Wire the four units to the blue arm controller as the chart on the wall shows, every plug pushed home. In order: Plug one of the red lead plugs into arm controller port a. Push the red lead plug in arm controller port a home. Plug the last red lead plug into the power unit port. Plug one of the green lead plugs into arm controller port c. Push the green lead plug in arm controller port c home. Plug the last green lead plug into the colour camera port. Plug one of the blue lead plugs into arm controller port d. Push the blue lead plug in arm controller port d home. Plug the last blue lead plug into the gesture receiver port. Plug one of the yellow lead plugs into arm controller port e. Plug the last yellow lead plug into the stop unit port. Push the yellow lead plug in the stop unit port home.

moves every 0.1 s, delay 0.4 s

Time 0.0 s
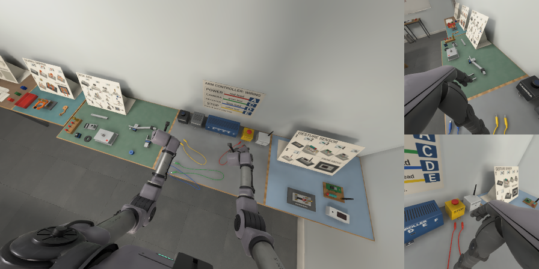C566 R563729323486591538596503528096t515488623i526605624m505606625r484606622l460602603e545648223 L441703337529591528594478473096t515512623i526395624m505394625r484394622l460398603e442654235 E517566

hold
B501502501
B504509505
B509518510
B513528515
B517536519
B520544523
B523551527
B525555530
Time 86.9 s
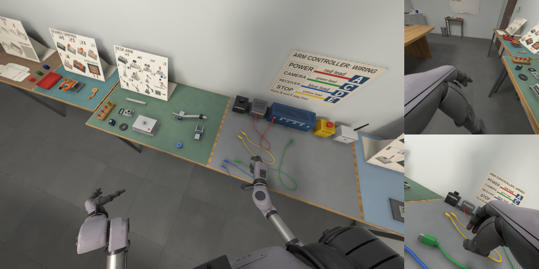C566 R576700296502583556530446579021t515529624i522565625m505565625r489540566l473538560e598639184 L398668254510579560599485502096t515512623i526395624m505394625r484394622l460398603e442644151 E482565

hold
hold
hold
hold
hold
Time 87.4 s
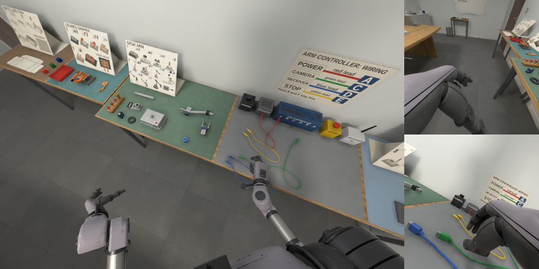C566 R576700296502583556530446579021t515529624i522565625m505565625r489540566l473538560e597639183 L398668254510579560599485502096t515512623i526395624m505394625r484394622l460398603e442644148 E482565

R497501504497501499500
R494502509494502498500
R488502517490503497500
R485503521487503497500
R486504518487502497500
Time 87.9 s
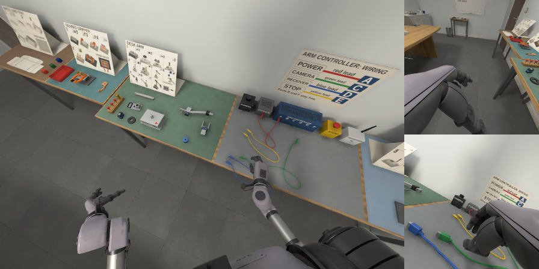C566 R576700296502583556530446579021t515529624i522565625m505565625r489540566l473538560e597639183 L398668254510579560599485502096t515512623i526395624m505394625r484394622l460398603e442645149 E482565

R490503512491501498500
R495501505495501498500
hold
hold
R501500500
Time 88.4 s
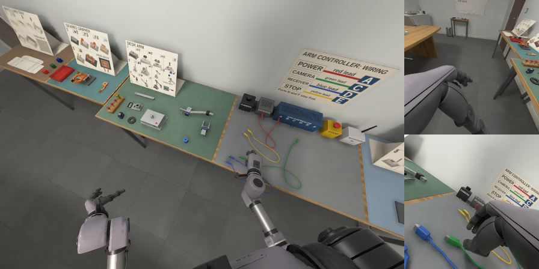C566 R570702304508592538531461587021t515529624i522565625m505565625r489540566l473538560e579647188 L398668254510579560599485502096t515512623i526395624m505394625r484394622l460398603e442645149 E482565

R501501500
R499505501499500501500
R497509501
R496515502498500501500
R496518501
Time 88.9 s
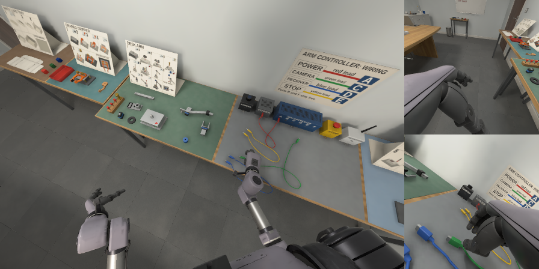C566 R569702304509593536531463587021t515529624i522565625m505565625r489540566l473538560e577648189 L398668254510579560599485502096t515512623i526395624m505394625r484394622l460398603e442645149 E482565

R498516501499500500500
R500512500499500500500
R501507500
hold
hold
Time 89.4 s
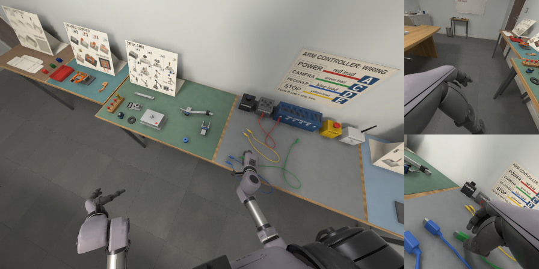C566 R568709305508594534532465588021t515529624i522565625m505565625r489540566l473538560e576649191 L398668254510579560599485502096t515512623i526395624m505394625r484394622l460398603e442645149 E482565

hold
Rt500500501i500498500m500498500
Rt500503501i500495500m500495500
Rm500495500
Rt500504500i500495500m500495500
Rt500504500i500495500m500495500
